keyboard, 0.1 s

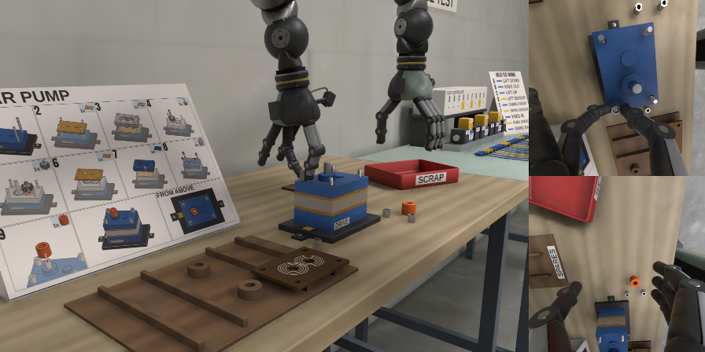R 308 144 1025, 0 100 0, 74 0 -67, 103, tips 0 -61 145, 23 59 147, 0 59 147, -23 59 147. L 72 174 850, 14 99 1, 55 -7 -83, 9, tips 0 13 145, 23 -104 128, 0 -14 146, -23 -104 128. Base. Camera 287, 0 21 98, 100 1 0

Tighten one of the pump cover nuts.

L> x9
